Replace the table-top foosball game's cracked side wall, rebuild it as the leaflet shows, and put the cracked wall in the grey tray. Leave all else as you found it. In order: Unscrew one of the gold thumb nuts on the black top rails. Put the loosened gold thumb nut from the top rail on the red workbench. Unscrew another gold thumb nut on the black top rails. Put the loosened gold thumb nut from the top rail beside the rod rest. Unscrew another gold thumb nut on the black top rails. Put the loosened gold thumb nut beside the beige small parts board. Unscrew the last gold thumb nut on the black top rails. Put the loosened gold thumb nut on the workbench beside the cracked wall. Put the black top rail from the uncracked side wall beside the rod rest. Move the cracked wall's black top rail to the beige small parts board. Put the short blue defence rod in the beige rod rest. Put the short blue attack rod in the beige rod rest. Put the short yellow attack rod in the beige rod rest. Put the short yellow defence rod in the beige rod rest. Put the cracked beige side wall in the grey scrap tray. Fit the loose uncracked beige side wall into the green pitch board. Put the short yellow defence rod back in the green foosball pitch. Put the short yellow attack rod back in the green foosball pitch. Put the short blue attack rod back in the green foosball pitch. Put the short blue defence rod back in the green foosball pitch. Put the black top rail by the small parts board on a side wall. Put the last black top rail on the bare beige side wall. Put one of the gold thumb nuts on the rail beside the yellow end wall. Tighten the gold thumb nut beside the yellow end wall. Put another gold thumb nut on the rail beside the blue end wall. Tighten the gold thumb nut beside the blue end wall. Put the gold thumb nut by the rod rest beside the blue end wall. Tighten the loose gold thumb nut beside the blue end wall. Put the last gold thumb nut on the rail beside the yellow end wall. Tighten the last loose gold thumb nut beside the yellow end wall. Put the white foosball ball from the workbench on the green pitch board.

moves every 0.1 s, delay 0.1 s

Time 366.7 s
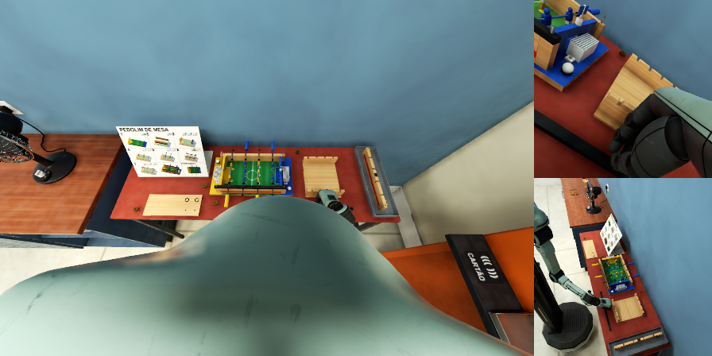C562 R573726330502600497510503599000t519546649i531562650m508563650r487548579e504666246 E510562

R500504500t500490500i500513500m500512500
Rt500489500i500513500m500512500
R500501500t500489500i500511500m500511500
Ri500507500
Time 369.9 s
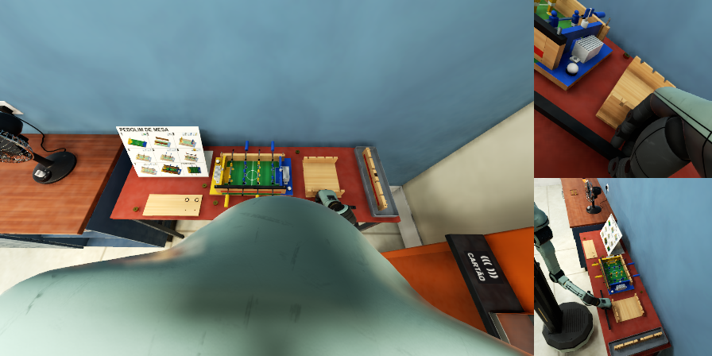C562 R572726329503600497506503600012t519538649i530568650m508568650r487548574e504666246 E510562

R500487499r500501497
R500476499
R499463500r500501497
R496455503
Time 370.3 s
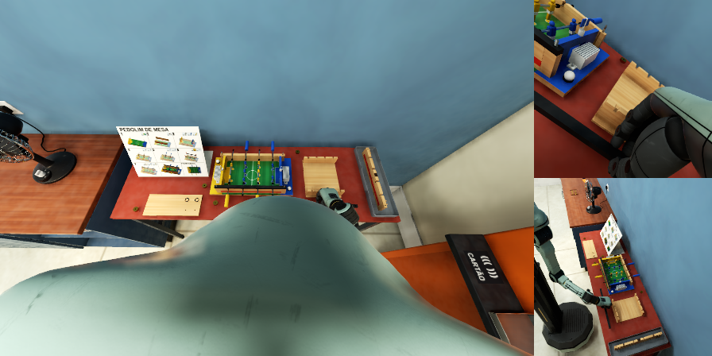C562 R572715329503600497506502600012t519538649i531568650m508568650r487549571e504666246 E510562

R488455511r500501497
R479461519
R470476527
R463489533500499501500r499502499
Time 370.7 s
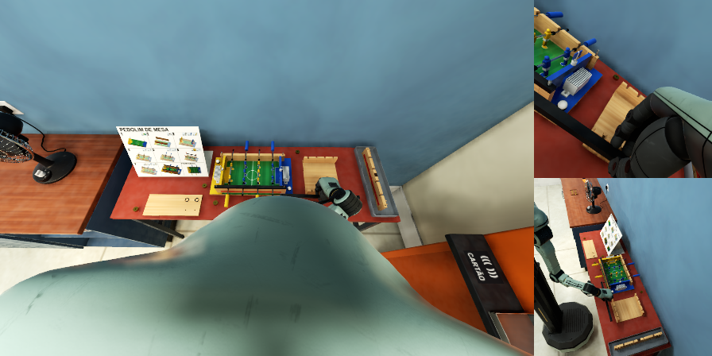C562 R563699337503600497506503600012t519538649i531568650m508568650r487550568e505666247 E510562

R460497534
R459500534
R460500534
R461499535
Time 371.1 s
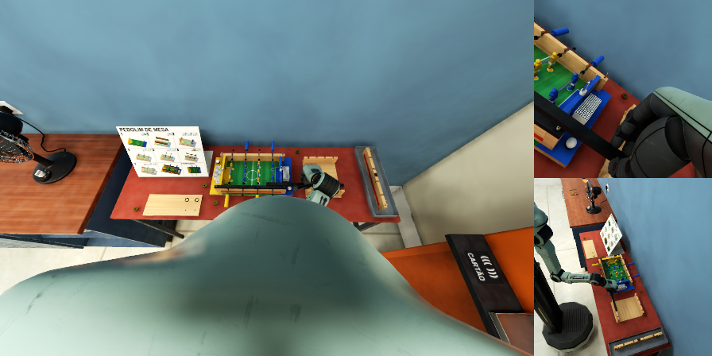C562 R546698352503600496505503600012t519538649i531568650m508568650r486552567e505666249 E510562

R460499535501499501500
R459500535
R459499535
R459498535
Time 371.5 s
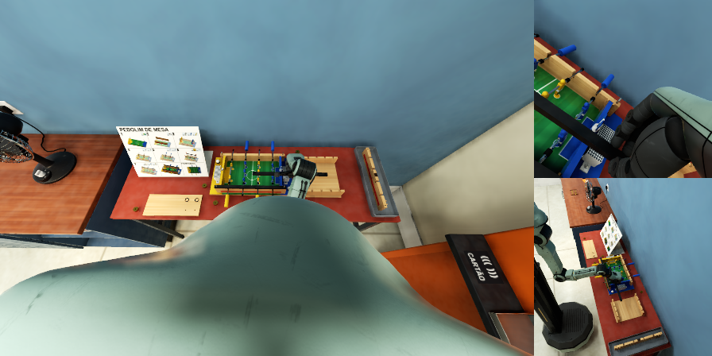C562 R528698367502600496505504600012t519538649i531568650m508568650r486552567e506666256 E510562

R459499534
R459500534
R459500535501499501500
R460499534
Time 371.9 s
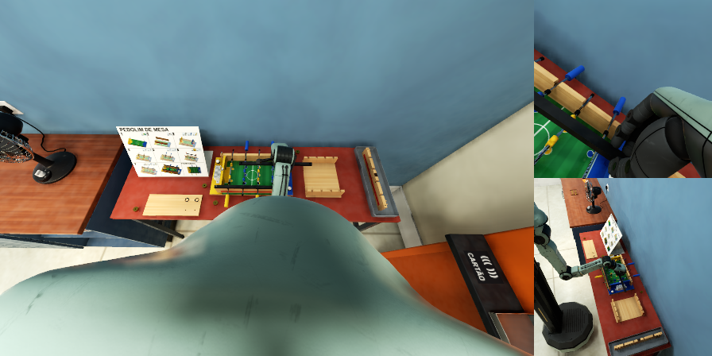C562 R512698380502600497504503600012t519538649i531568650m508568650r486552567e505664264 E510562

R460500533
R460500533
R460501534
R462503532501499501500
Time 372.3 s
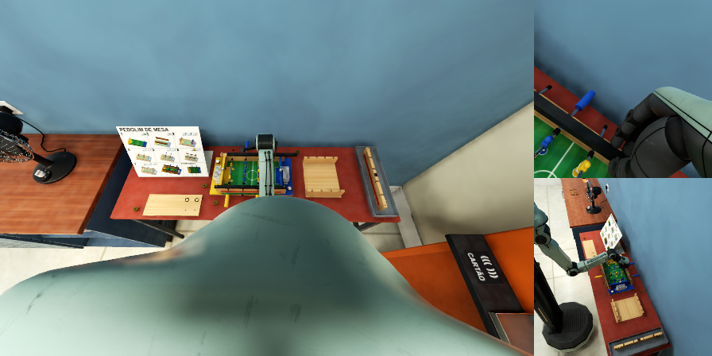C562 R492698397502600497504503600012t519538649i531568650m508568650r486552567e500660281 E510562

R469508527
R479514520
R489517510
R498516502
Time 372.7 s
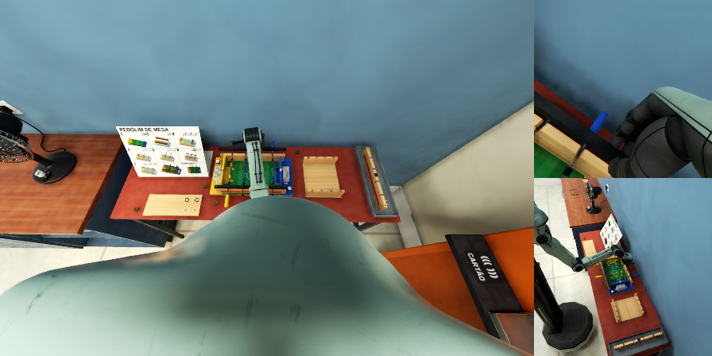C562 R481703406501600497503503600012t519538649i531568650m508568650r486552567e497656289 E510562

R501510500
hold
R501500500
hold
hold
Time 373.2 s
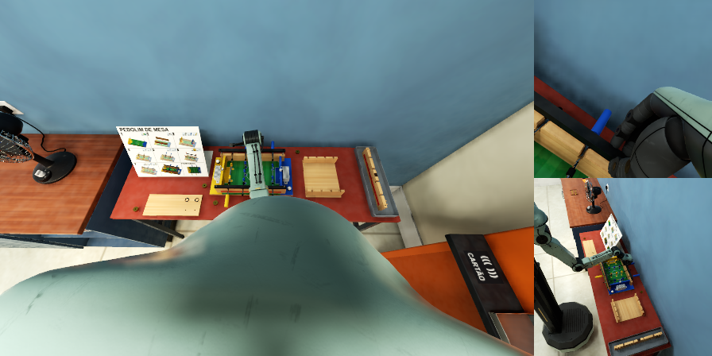C562 R481706406501600498503502600012t519538649i531568650m508568650r486552567e497656288 E510562

R501503499500501500500
R501505499
Rt500511497
hold
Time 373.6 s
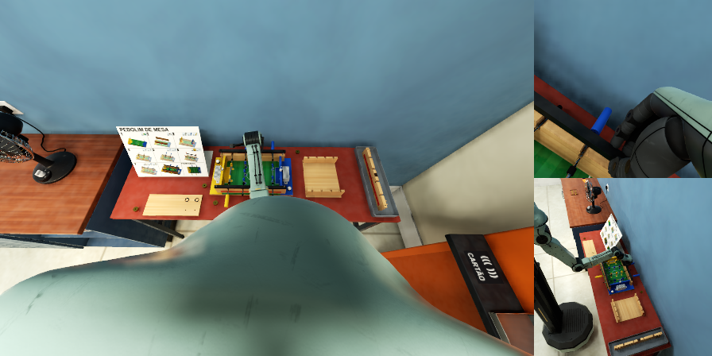C562 R482707406501600497504503600012t519538649i531568650m508568650r486552567e497656288 E510562

hold
R499500500501500499500
R498500500
R498500500500501500500
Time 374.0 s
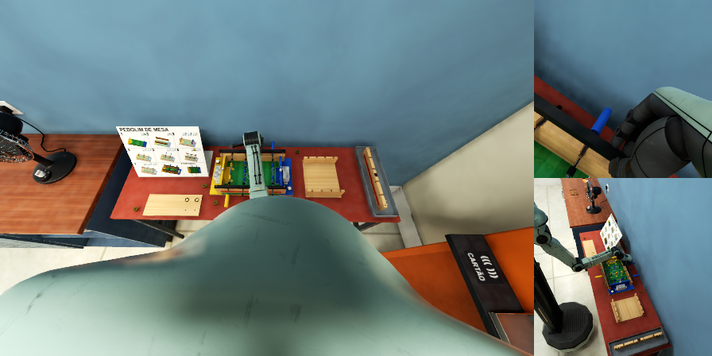C562 R481707406502600498504502600011t519538649i531568650m508569650r486552567e496657288 E510562

hold
hold
hold
R501500499
hold
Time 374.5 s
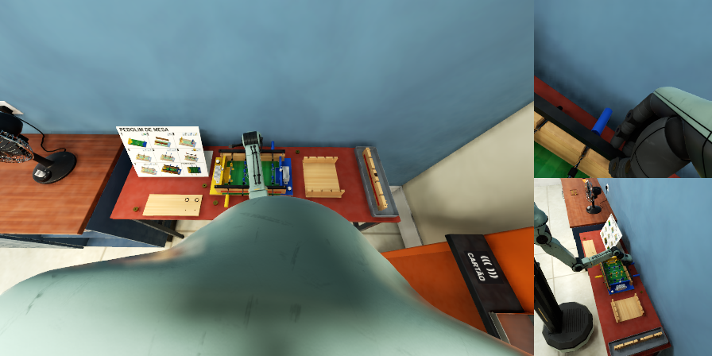C562 R481707406502600498505502600011t519538649i531568650m508569650r486552567e496657288 E510562

hold
hold
R500500501500501500500
hold
hold
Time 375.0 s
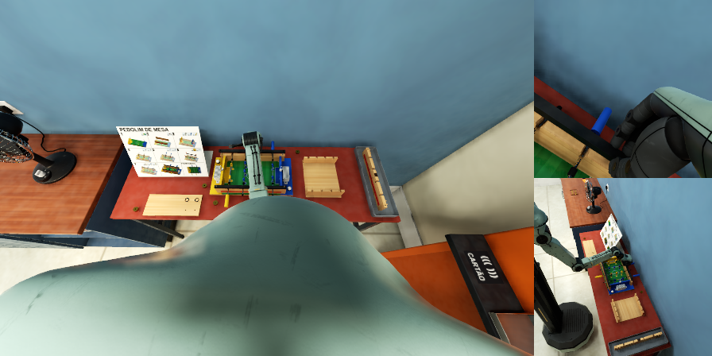C562 R481707406501600498506502600011t519538649i531568650m508569650r486552567e496657288 E510562

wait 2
R501499500
R501500500
R500502500
R500504500
R500504500
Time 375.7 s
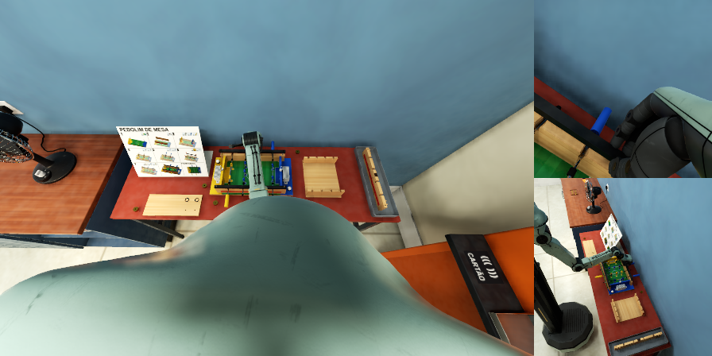C562 R481708406501600498506502600011t519538649i531568650m508569650r486552567e496657288 E510562

R500504500
R500505500
hold
hold
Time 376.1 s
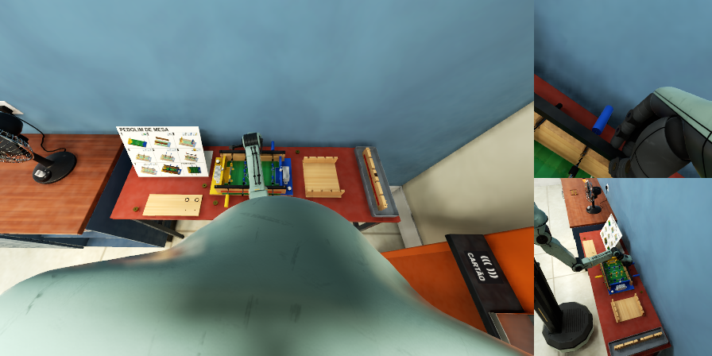C562 R481710406502600498506502600011t519538649i531568650m508569650r486552567e496657288 E510562

hold
R500501499
R499502499
R499503499
R500503500
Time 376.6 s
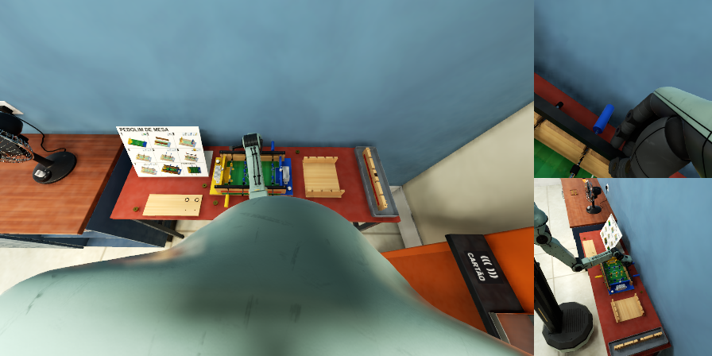C562 R481711406501600498506502600011t519538649i531568650m508569650r486552567e496657288 E510562

R500502500
R500501500
R500501500
hold
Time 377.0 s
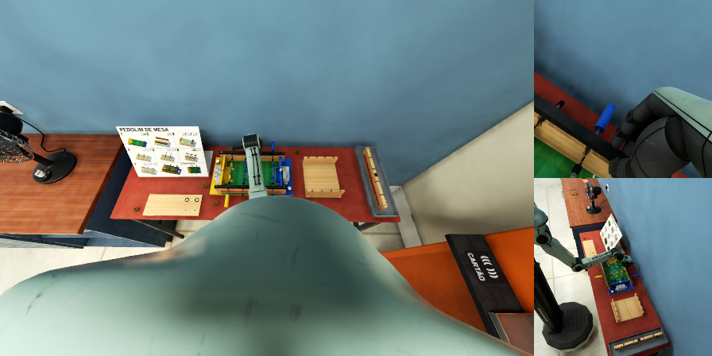C562 R481712406502600498506502600011t519538649i531568650m508569650r486552567e496657288 E510562

hold
hold
R501503500
R501505500
R500505500
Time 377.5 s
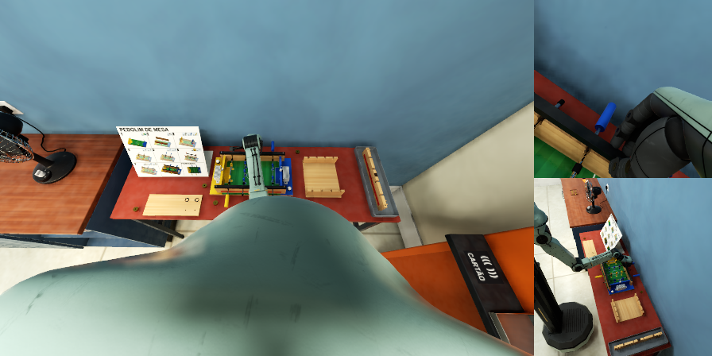C562 R481713406502600498506502600011t519538649i531568650m508569650r486552567e496657288 E510562

R500504500t501508498i500495498m500496498
Rt500503499i500498499m500499499
Rt500499500i500501500m500501500
hold
Ri499501500m500501500
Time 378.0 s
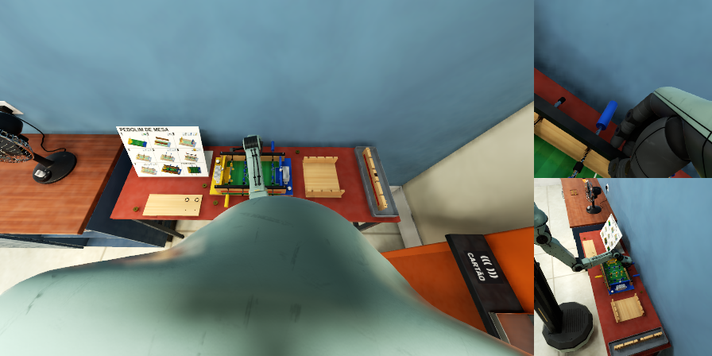C562 R481714406502600498506502600015t519536649i530570650m508570650r486552567e496657288 E510562

Rt500499500i500501500m500501500
Rt500497500i500504500m500504500
Rt500493500i500509500m500508500r500498503
Rt501492500i500511500m500511500r501497507
Rt501496500r501497508
Rt501500500r501498508
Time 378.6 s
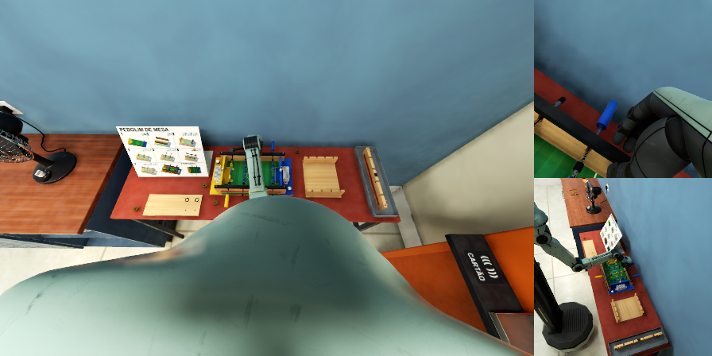C562 R481714406502600498506502600031t519529649i531579650m508579650r486549572e496657288 E510562

Rr500499506
R500493500
R499483500
R496474495
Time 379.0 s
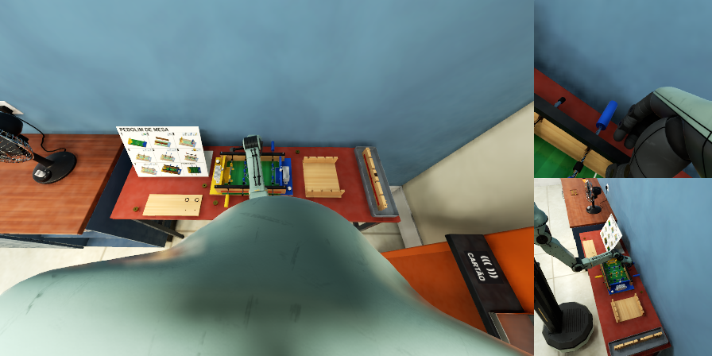C562 R481712406501600498506502600033t520530649i531581650m508582650r487548579e496657288 E510562

R492469489i500501500m500501500
R490475485499495499500t500496500i500505500m500504500
R488485483499489499500t500495500i500506500m500505500
R489494485499485500500
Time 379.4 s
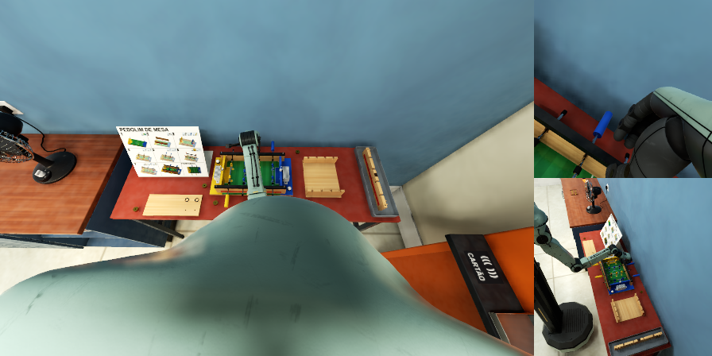C562 R478701401503600498500502600037t519528649i531584650m508584650r487548579e496658284 E510562

R492498489499483500500
R493499490500482500500
R491500488500481501500
R489500484499481501500
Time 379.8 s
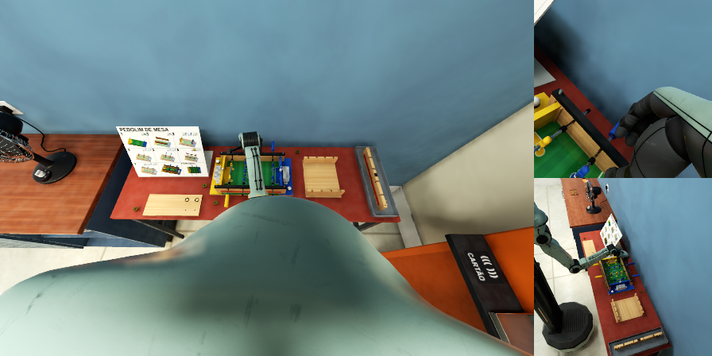C562 R473700396503600499474502597043t519525649i531588650m508587650r487548579e498659281 E510562

R488499481499481500500
R486500480500481500500
R485500480500481500500
R486501480499482501500
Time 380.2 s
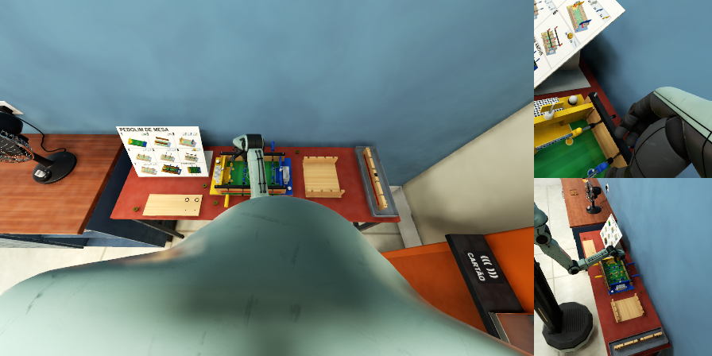C562 R466700388504600500447502585043t519525649i531588650m508587650r487548579e498661278 E510562

R486500481499482501500
R486500480499481500500
R486500480500481500500
R487500480500481500500
